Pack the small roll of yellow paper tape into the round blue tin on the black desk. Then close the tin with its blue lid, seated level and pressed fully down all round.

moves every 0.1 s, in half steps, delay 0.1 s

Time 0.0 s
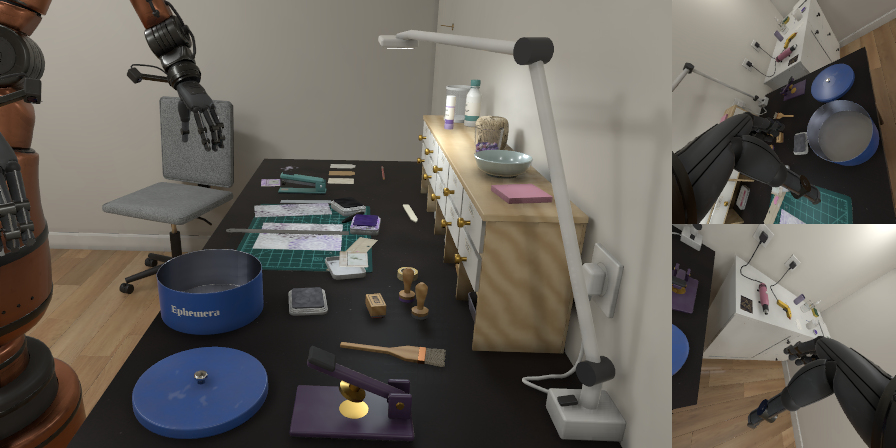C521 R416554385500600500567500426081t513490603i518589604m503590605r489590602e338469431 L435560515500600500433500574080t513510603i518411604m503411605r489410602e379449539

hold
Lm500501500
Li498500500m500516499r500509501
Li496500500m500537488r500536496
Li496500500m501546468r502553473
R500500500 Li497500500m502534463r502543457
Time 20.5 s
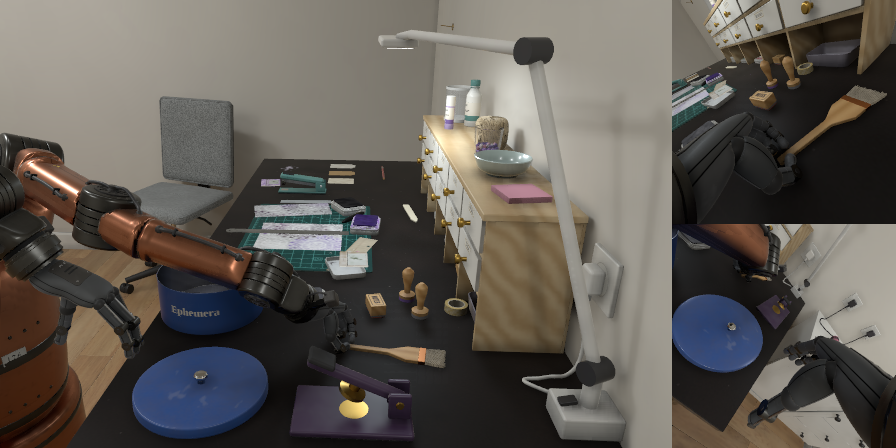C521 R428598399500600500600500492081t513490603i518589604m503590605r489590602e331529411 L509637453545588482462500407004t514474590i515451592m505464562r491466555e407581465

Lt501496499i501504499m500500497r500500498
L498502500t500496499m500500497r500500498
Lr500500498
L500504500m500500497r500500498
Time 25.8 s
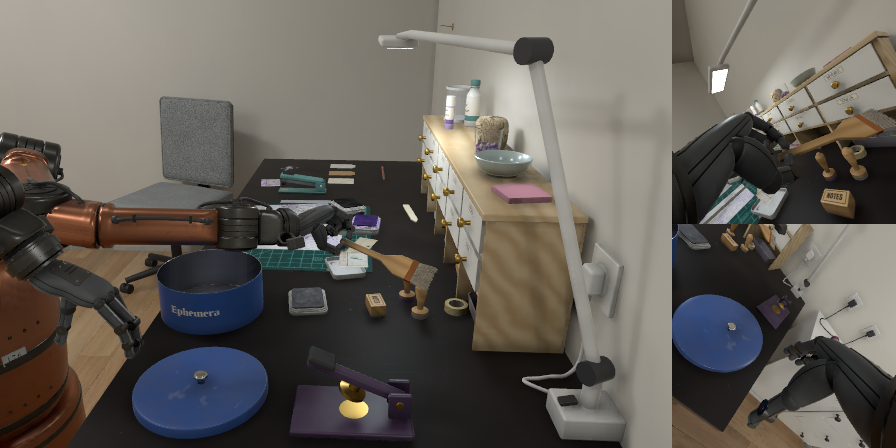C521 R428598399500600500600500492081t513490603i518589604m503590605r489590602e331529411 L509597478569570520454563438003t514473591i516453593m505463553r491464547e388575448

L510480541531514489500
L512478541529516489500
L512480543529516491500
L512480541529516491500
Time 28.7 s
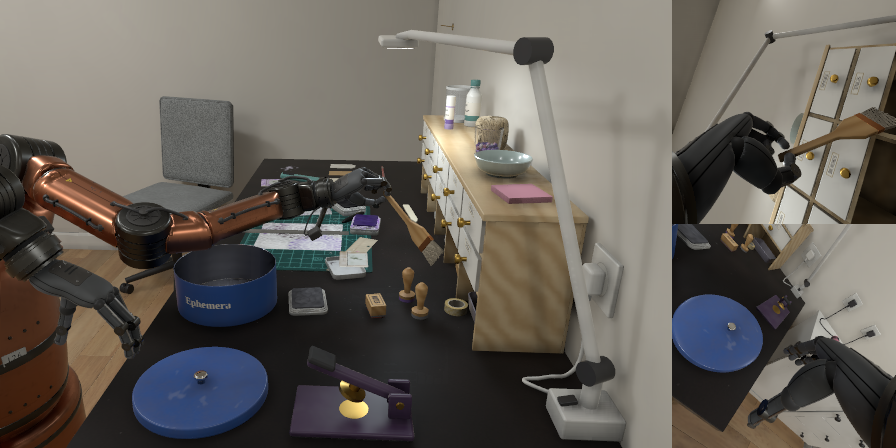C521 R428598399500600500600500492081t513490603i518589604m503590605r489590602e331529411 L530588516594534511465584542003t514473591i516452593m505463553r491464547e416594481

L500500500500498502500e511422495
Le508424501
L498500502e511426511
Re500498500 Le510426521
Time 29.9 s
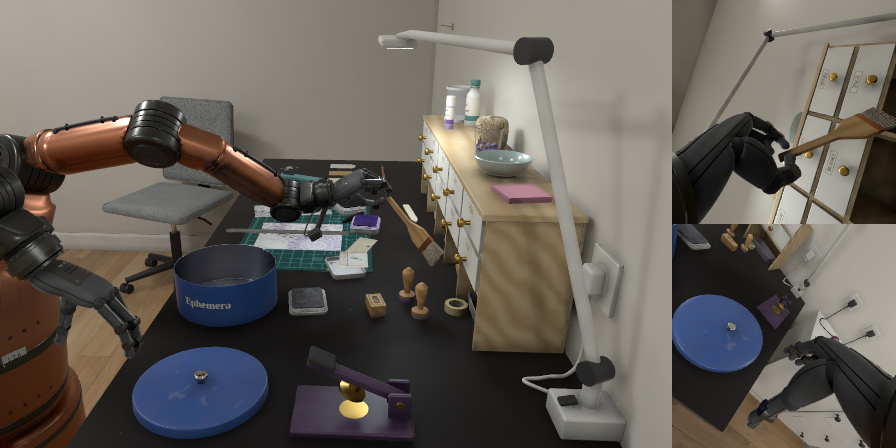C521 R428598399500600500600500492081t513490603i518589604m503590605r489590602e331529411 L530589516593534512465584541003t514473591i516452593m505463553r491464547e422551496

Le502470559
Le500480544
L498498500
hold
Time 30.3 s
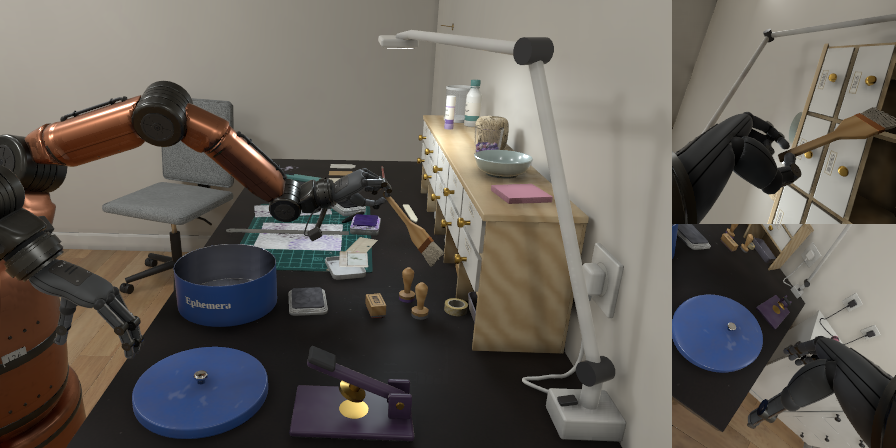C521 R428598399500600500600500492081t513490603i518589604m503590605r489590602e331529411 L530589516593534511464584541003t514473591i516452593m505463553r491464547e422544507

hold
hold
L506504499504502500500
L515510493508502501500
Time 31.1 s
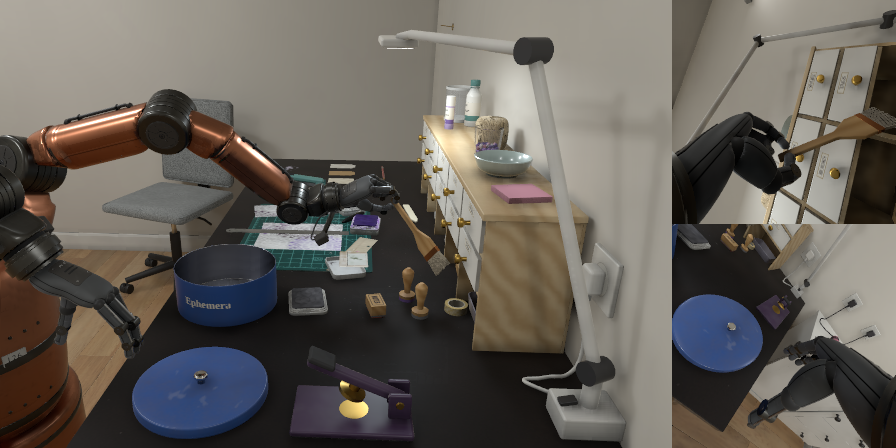C521 R428598399500600500600500492081t513490603i518589604m503590605r489590602e331529411 L535592514593535511464580548003t514473591i516452593m505463553r491464547e424550507

L533524471508504503500
L523516472504502502500
L514510481502500500500
L507506487
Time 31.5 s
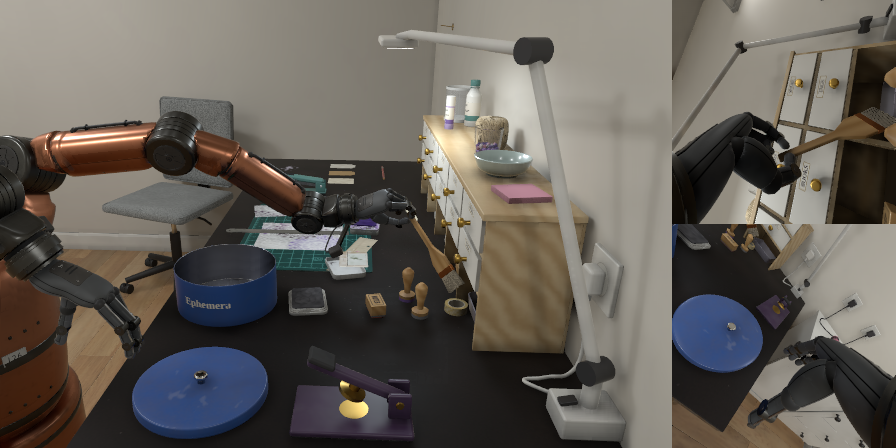C521 R428598399500600500600500492081t513490603i518589604m503590605r489590602e331529411 L542598508592537511463576554003t514473591i516452593m505463553r491464547e426559507

hold
hold
hold
L500498500
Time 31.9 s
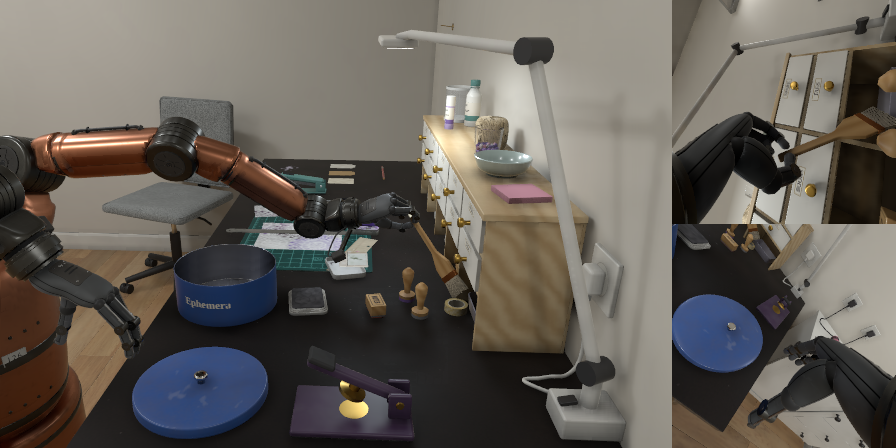C521 R428598399500600500600500492081t513490603i518589604m503590605r489590602e331529411 L543599506592536511464576554003t514473591i516452593m505463553r491464547e427561507

hold
L504506496
L507512493500500502500
L507516493
L505514494
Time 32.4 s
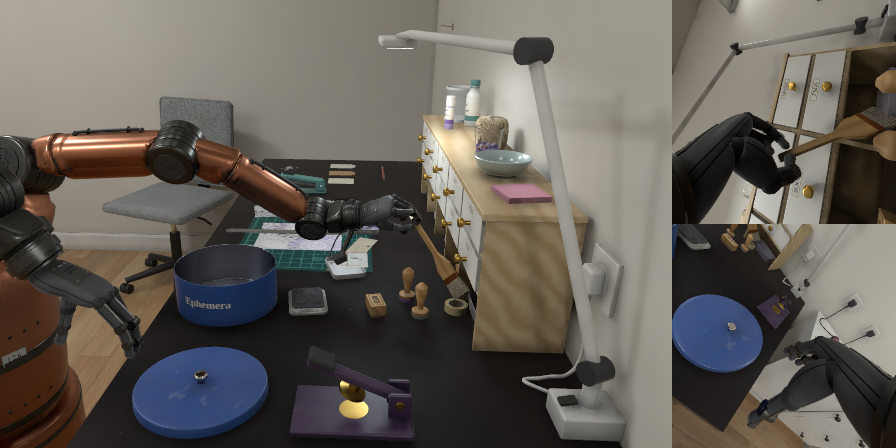C521 R428598399500600500600500492081t513490603i518589604m503590605r489590602e331529411 L544600505592537511463576554003t514473591i516452593m505463553r491464547e427563507

L502514498
L500512500
L496508504
L493500507
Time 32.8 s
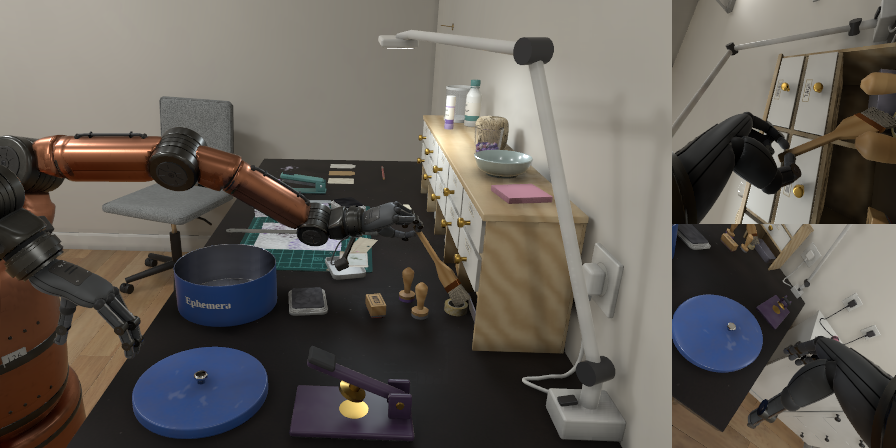C521 R428598399500600500600500492081t513490603i518589604m503590605r489590602e331529411 L544603505592537511463576554003t514473591i516452593m505463553r491464547e427566507

L489498513
L482498518t502486493i503514490m500499499
L478500522
L477498526
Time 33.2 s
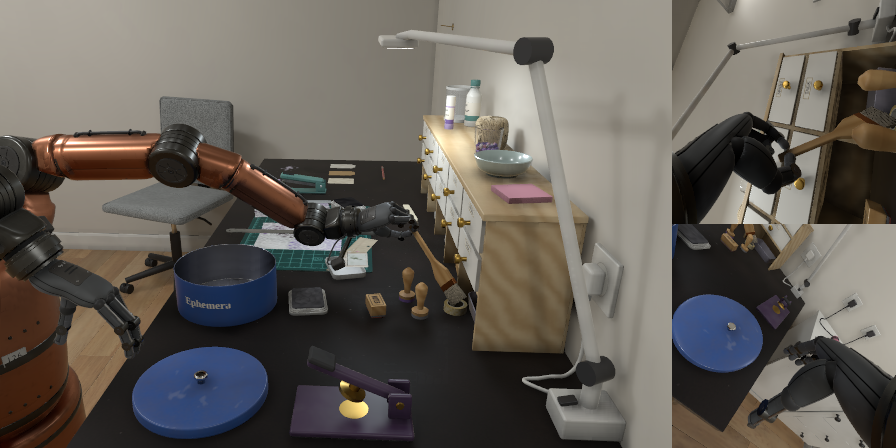C521 R428598399500600500600500492081t513490603i518589604m503590605r489590602e331529411 L542604507592537511463576554003t514473591i515453593m505462553r491464547e427564507

L477500526
L480498524
L484500521
L488500517
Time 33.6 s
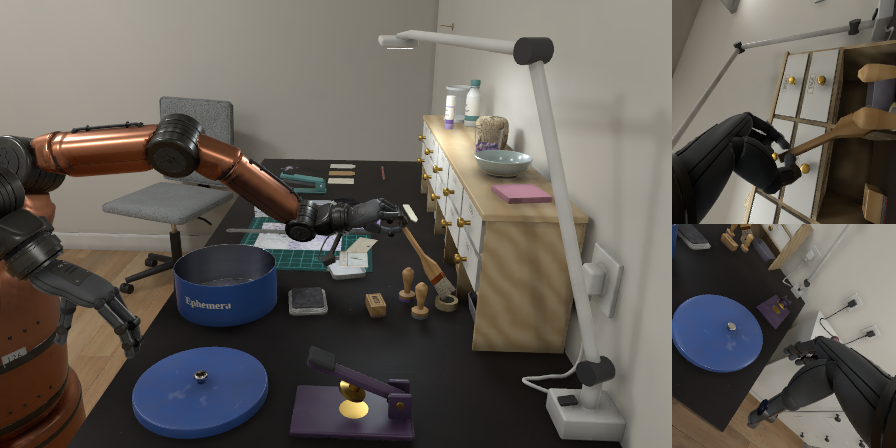C521 R428598399500600500600500492081t513490603i518589604m503590605r489590602e331529411 L537604513592537511463576554004t514474591i515453592m505462552r491464547e427559508

L493498511
hold
hold
hold
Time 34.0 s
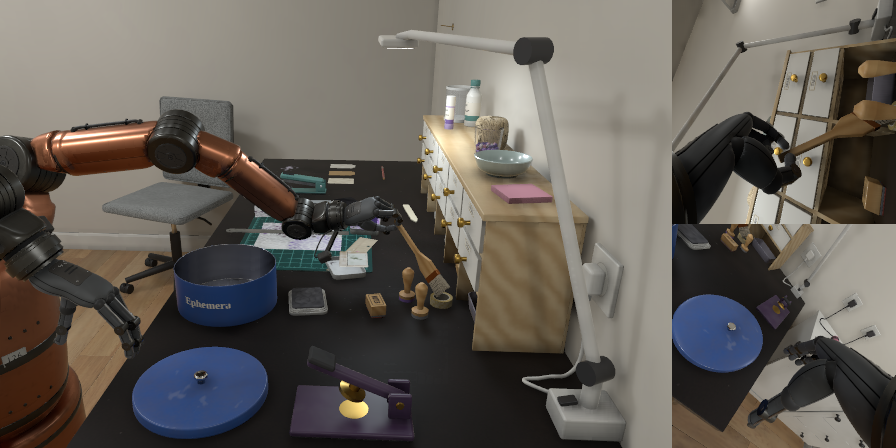C521 R428598399500600500600500492081t513490603i518589604m503590605r489590602e331529411 L536604515592537511463576554004t514474591i515453592m505462552r491464547e426558509

L501498508502504500500
L502498516502506502500
L501498530504506504500
L498494536503504506500
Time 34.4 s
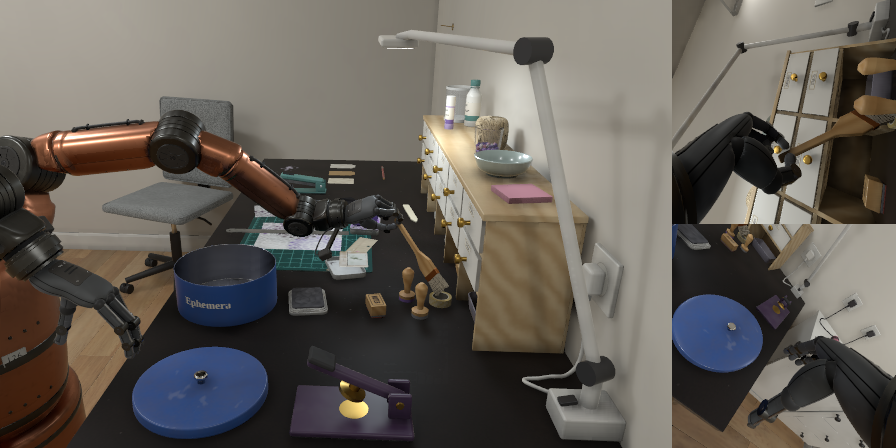C521 R428598399500600500600500492081t513490603i518589604m503590605r489590602e331529411 L536604517592538509464575556004t514474591i515453592m505462552r491464547e427559510

L489492533505494507500
L478490524507484507500
L471488509507476507500
L470490501505470507500
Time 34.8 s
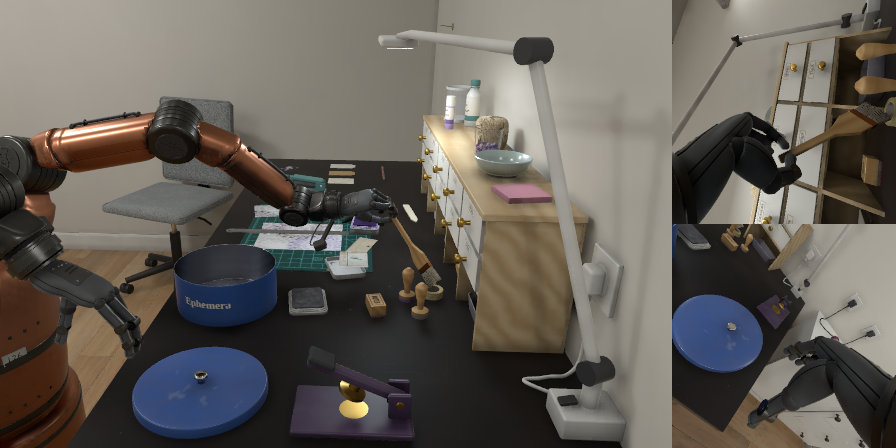C521 R428598399500600500600500492081t513490603i518589604m503590605r489590602e331529411 L533602524589542517456570556004t514474591i515453592m505462552r491464547e426554511

L472494495505468507500
L475494491505470507500
L475492487503470508500
L475492487501470508500t501484492i503513492
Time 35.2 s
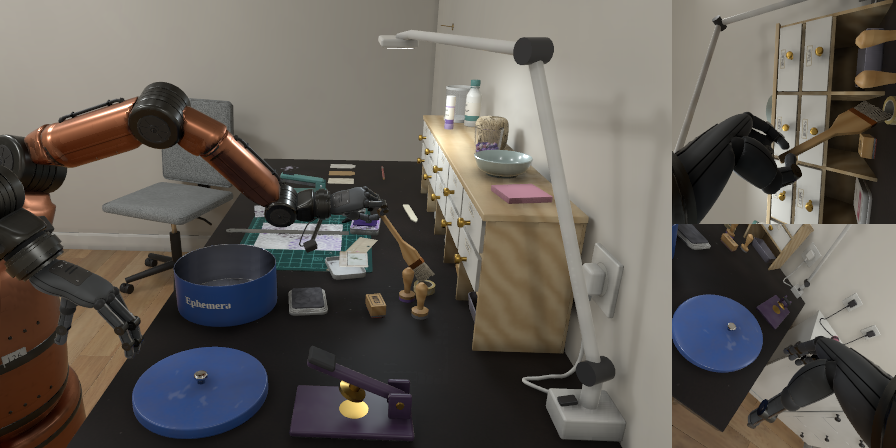C521 R428598399500600500600500492081t513490603i518589604m503590605r489590602e331529411 L527601523581545537442566548004t514474592i515453592m505462552r491464547e422545503

L475492484501468506500
L476496480501468506500
L476496476501468506500
L474496477501468506500
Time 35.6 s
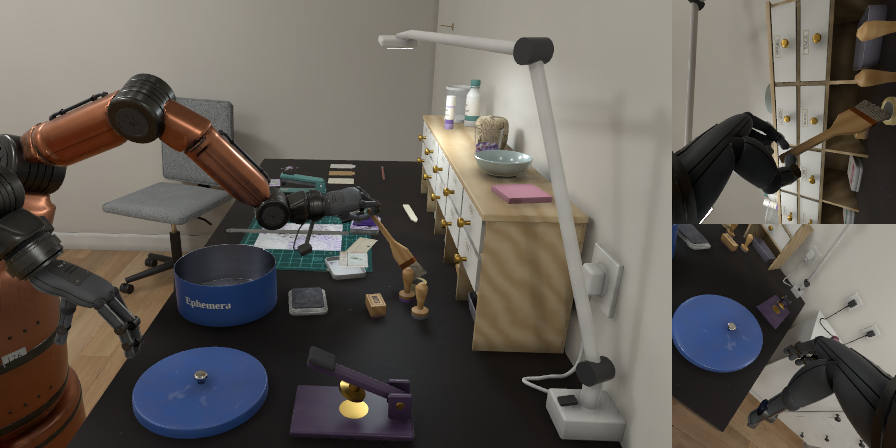C521 R428598399500600500600500492081t513490603i518589604m503590605r489590602e331529411 L522600520568548555429562533003t514474592i515453592m505462552r491464547e417540494

L472496477502470504500
L472496477502470504500e479506450
L470496475500468504500
R500500500 L469496473500468504500
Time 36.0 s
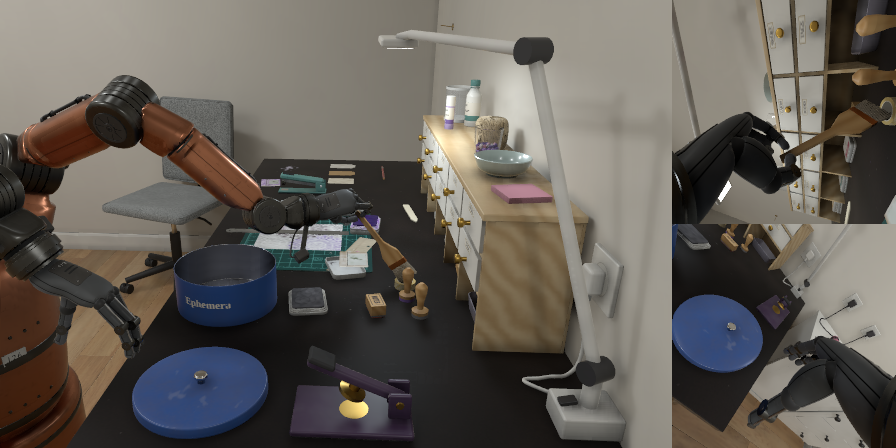C521 R428598399500600500600500492081t513490603i518589604m503590605r489590602e331529411 L515599515552550569421559517003t514473592i515453592m505462552r491464547e413540483

L465496470500468504500
L463498466500470504500
L463498466500474502500t502484490
L467498471500478502500
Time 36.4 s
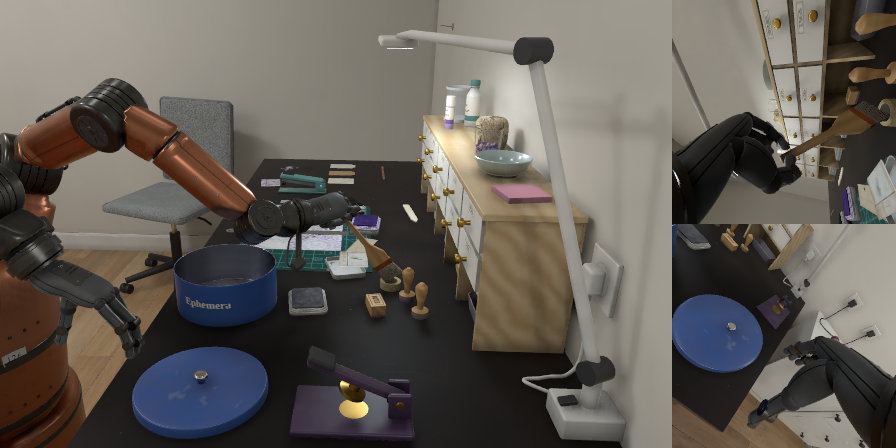C521 R428598399500600500600500492081t513490603i518589604m503590605r489590602e331529411 L507598509534551579418557499003t514474592i515454592m505462552r491464547e409541477

L474498477500484502500
L483500486500490502500
L493500493
L498498498500498500500
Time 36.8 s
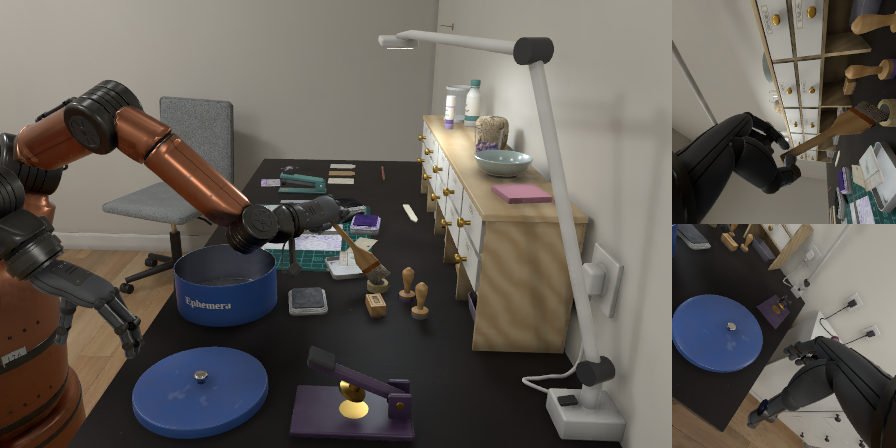C521 R428598399500600500600500492081t513490603i518589604m503590605r489590602e331529411 L502598505525552582418556490003t514474592i515453592m505462552r491464547e408541475

hold
Li502512493
hold
hold
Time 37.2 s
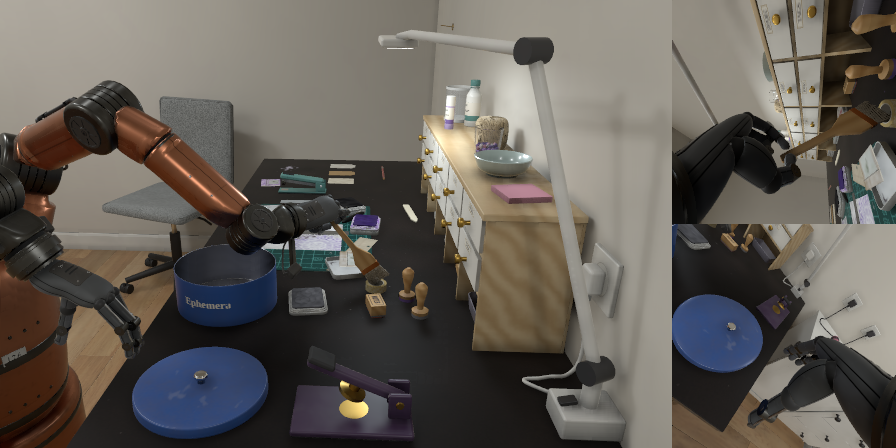C521 R428598399500600500600500492081t513490603i518589604m503590605r489590602e331529411 L502598505525552582418556490003t514473592i516453592m505462552r491464547e408541475

hold
L500498502
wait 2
Lt502489493i500509495
Lt502492495i499506497
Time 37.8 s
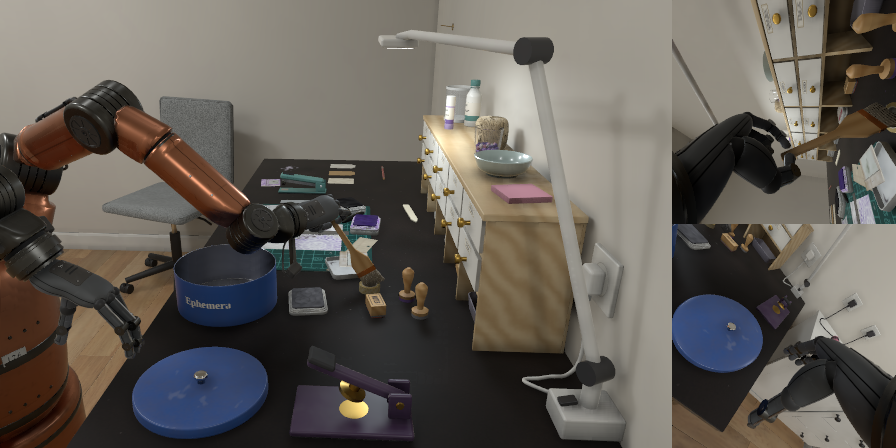C521 R428598399500600500600500492081t513490603i518589604m503590605r489590602e331529411 L502598505525552582418556490003t514473591i517453593m505462552r491464547e408541475

L498494500
L498486500
L500474500
L500462500
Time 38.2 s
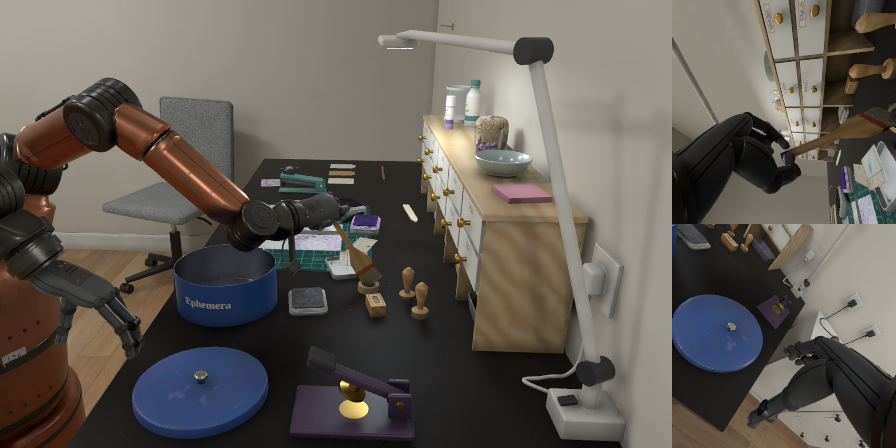C521 R428598399500600500600500492081t513490603i518589604m503590605r489590602e331529411 L502596505525552582418556490002t514472590i515452594m505462552r491464547e408540475

L494456495496494498500
L485458486491486491500t501494497i502508495
L478466478487480487500
L473476471483476484500
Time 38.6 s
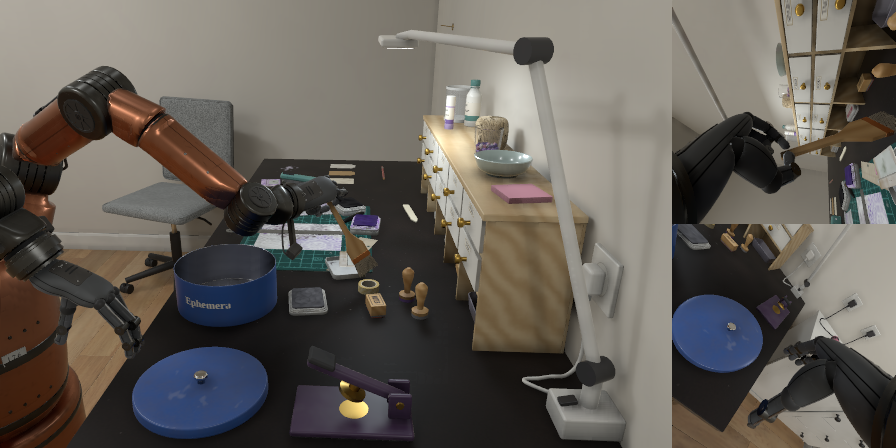C521 R428598399500600500600500492081t513490603i518589604m503590605r489590602e331529411 L500588503522554581421559482002t515472590i516452594m505462552r491464547e406535476

L471484465479476484500
L474492459478476482500
L476496453478480482500
L479502446476482480500
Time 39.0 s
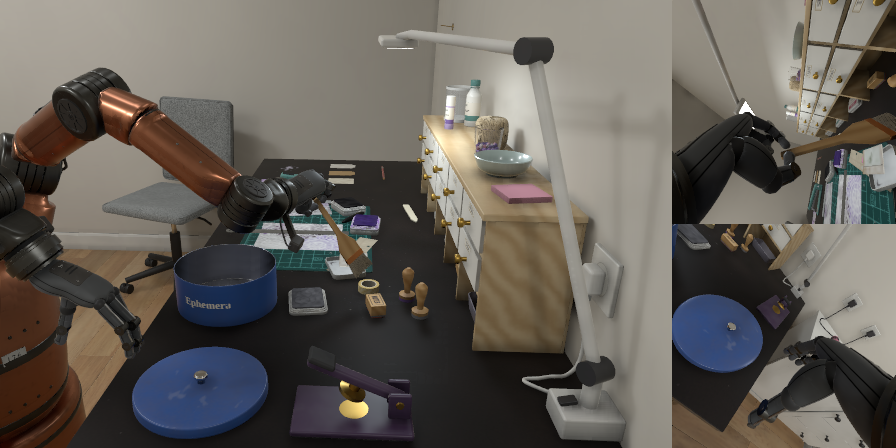C521 R428598399500600500600500492081t513490603i518589604m503590605r489590602e331529411 L494585495516564575434564460002t515472590i516452594m505462552r491464547e405536475

L484504442474486479500
L487510444472488479500
L491514451472490481500
L494518455472490483500e497518486
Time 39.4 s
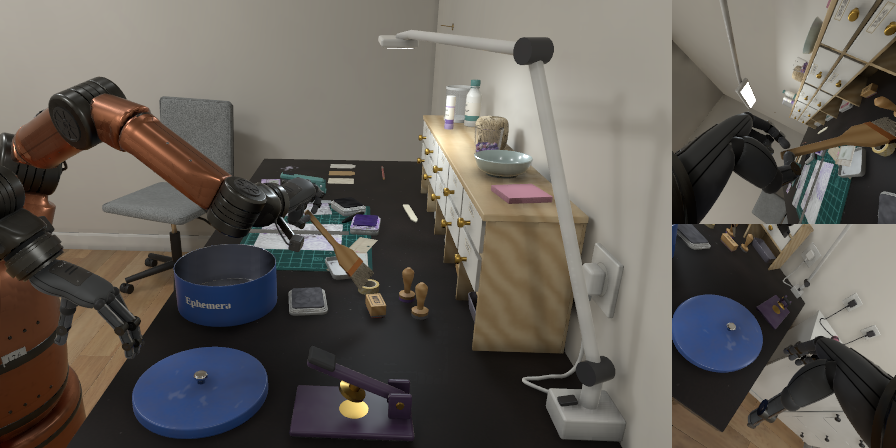C521 R428598399500600500600500492081t513490603i518589604m503590605r489590602e331529411 L491587482519575563449562441002t515472590i516452594m505462552r491464547e404539472

L498518464470490483500
L503520470467490485500
L509524475467490487500
L512526477467492489500t501494498i501508494
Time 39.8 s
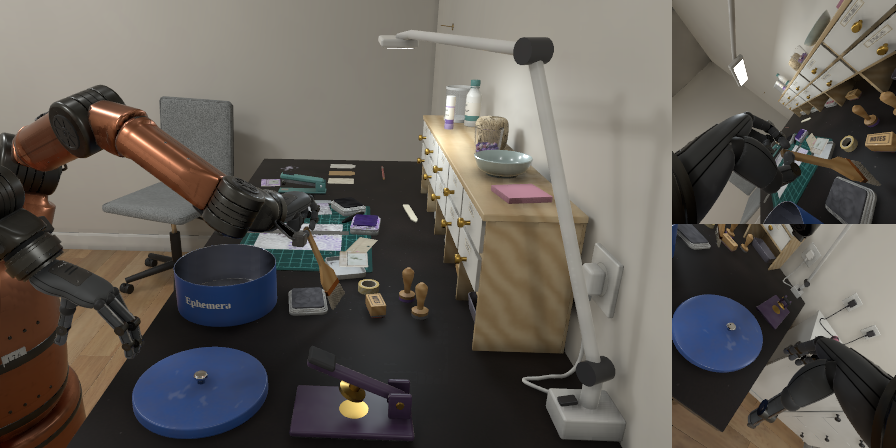C521 R428598399500600500600500492081t513490603i518589604m503590605r489590602e331529411 L491592474524585546461552424002t515472590i516452593m505462552r491464547e404542470

L514528477465492489500i501509494
L518530478465494489500
L520534478467496489500t501493497
L524540476465498489500
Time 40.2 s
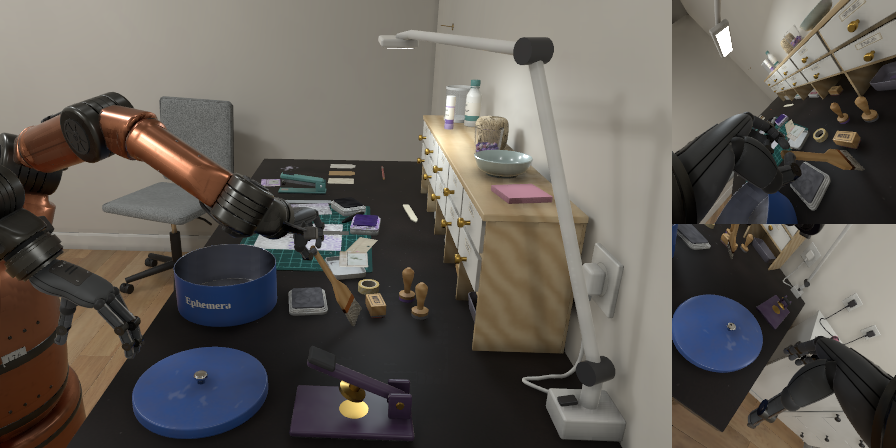C521 R428598399500600500600500492081t513490603i518589604m503590605r489590602e331529411 L495598468530592525469534411003t514473591i516453592m505462552r491464547e407544472

L529558475465500489500t501489495i501509495
L533566473467502487500t501489495i501508496
L527560469470504483500t501492496i501507497
L523560470475504484500t499499502i499499502m500502510r500502509
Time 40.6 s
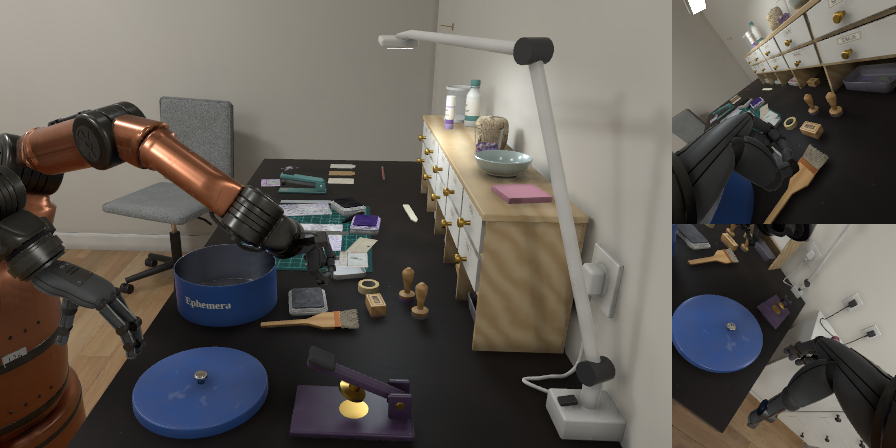C521 R428598399500600500600500492081t513490603i518589604m503590605r489590602e331529411 L501610462539592501471514405000t515467588i517459589m505462552r491464547e410548474

L514542481485502490500t500498502
L507514495494502497500t500497501
hold
Lt501496498i501504498m500499499r500500499
